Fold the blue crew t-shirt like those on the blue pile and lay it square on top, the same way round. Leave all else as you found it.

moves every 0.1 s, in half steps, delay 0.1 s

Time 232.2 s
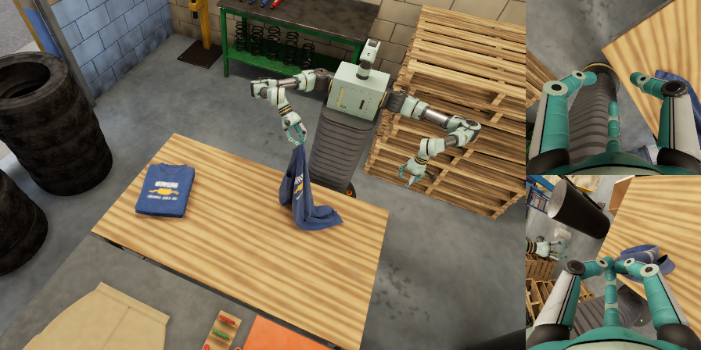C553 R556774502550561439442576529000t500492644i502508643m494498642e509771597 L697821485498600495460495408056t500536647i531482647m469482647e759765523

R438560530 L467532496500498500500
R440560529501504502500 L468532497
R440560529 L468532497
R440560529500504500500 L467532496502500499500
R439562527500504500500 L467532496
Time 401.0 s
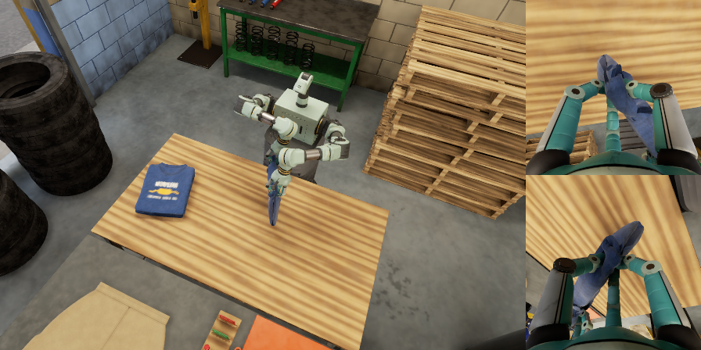C553 R531822513482598493598518502006t500481645i507504643m495503641e490771565 L532822466482598488402481497007t500517644i508495642m494495642e606779501

R466472511500466515500 L522472516502468512500
R465474509498466515500 L522474516500466513500
R464476505498466515500 L522476516500466513500
R466478504498468513500i470482471 L522478516500466513500
R467480502498468513500 L522478516500468513500
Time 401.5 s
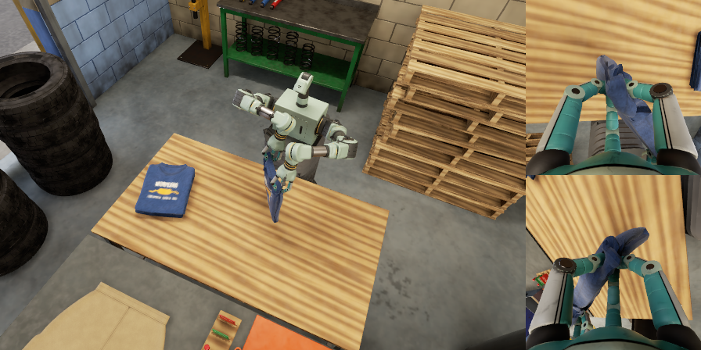C553 R524817514474596486592528526007t500481645i507504643m494503641e488766571 L537817468476596483408472473007t500517644i508496643m495494642e614777501

R469484501498468513500 L522480516498468513500
R470484499498468513500 L519482515498470513500
R472486496497470511500 L519484515498470513500
R473486494497470511500 L517486516498470513500
R472486490495470512500 L517486516498470513500
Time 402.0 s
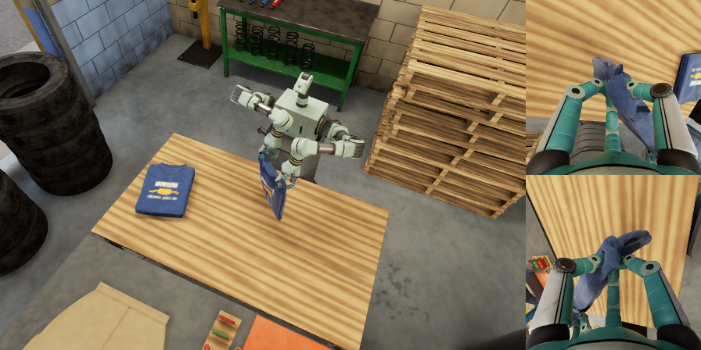C553 R519814513471593480583535543006t500481645i506504643m495503641e486764574 L540814470472593477417465457007t500517644i509496643m496494641e622777502

R474486489495470512500m529483474 L515488516495470512500
R473488487493472513500 L517488516495472512500
R472490486493472511500t500530481m530484473 L515490514495472512500
R474492485493472511500 L515490514495472512500
R476492482493472511500 L512490513495472510500
